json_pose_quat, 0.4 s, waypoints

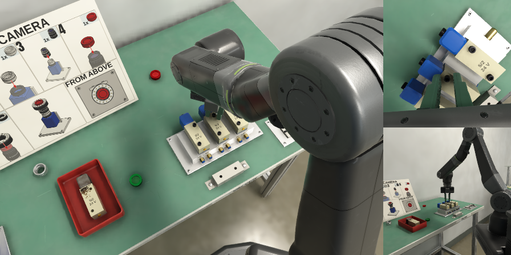R 437 286 907, 0 0 -100, -6 -100 0, 19. Base. Camera 25 233 1594, 46 12 -88, 25 -97 -1
{"arm": {"position": [0.437, 0.286, 0.907], "rotation": [0.000, 1.000, -0.028, -0.002], "gripper": 0.019}, "base": [0.000, 0.000, 0.000]}

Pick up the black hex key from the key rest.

{"arm": {"position": [0.437, 0.283, 0.913], "rotation": [-0.001, 1.000, -0.030, -0.001], "gripper": 0.023}}
